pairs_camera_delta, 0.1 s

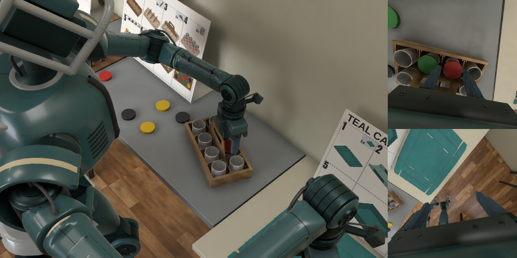R 195 246 843, -1 69 73, 8 73 -68, 110. L 107 38 1405, 0 68 73, 33 69 -65, 52. Base. Camera 1124, 1 -69 -73

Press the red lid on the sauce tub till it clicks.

L: position x=+0 y=+0 z=+0 grip=-38 | base forward=+0 left=+0 turn_left=+0.0
